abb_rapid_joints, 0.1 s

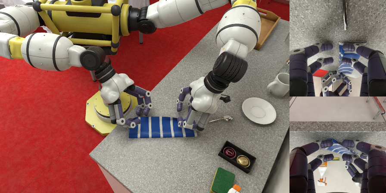R joints 111 -6 -95 87 -96 50 131, 636 401 24, 33 58 -74, -87 49 0, 30, tips 29 -28 210, 29 28 210, -29 29 211, -29 -28 210. L joints -11 121 9 100 -42 74 15, 591 601 11, 4 -33 -94, 100 10 1, 30, tips 29 27 209, 29 -29 211, -29 -28 211, -29 28 211. Torso joints 429. Camera 1116 509 826, -60 -10 -79, -14 99 -2
T_ROB_R: MoveAbsJ [110.9,-6.0,-94.6,86.8,-96.2,50.0,130.9], vmax, fine, tool0;
T_ROB_R: g_MoveTo 30.1;
T_ROB_R: Set_thumb [29.3,-27.8,209.8];
T_ROB_R: Set_index [29.5,27.9,210.3];
T_ROB_R: Set_middle [-29.5,28.6,210.6];
T_ROB_R: Set_ring [-29.5,-28.1,210.5];
T_ROB_L: MoveAbsJ [-11.1,120.6,8.9,100.2,-42.0,74.4,14.9], vmax, fine, tool0;
T_ROB_L: g_MoveTo 30.3;
T_ROB_L: Set_thumb [29.0,27.4,209.2];
T_ROB_L: Set_index [29.5,-28.5,210.5];
T_ROB_L: Set_middle [-29.5,-28.3,210.5];
T_ROB_L: Set_ring [-29.5,27.8,210.7];
Set_torso [429.4];

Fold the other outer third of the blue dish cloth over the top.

T_ROB_R: MoveAbsJ [111.4,-5.7,-93.7,86.8,-95.4,50.6,130.6], vmax, fine, tool0;
T_ROB_R: g_MoveTo 30.5;
T_ROB_R: Set_thumb [29.4,-28.0,210.7];
T_ROB_R: Set_index [29.5,27.8,210.3];
T_ROB_R: Set_middle [-29.5,28.7,210.5];
T_ROB_R: Set_ring [-29.5,-27.6,210.0];
T_ROB_L: MoveAbsJ [-10.4,121.2,9.1,99.8,-41.2,75.5,15.3], vmax, fine, tool0;
T_ROB_L: g_MoveTo 31.6;
T_ROB_L: Set_thumb [29.0,28.9,211.6];
T_ROB_L: Set_index [29.5,-28.4,210.7];
T_ROB_L: Set_middle [-29.5,-27.7,210.3];
T_ROB_L: Set_ring [-29.5,27.8,210.6];
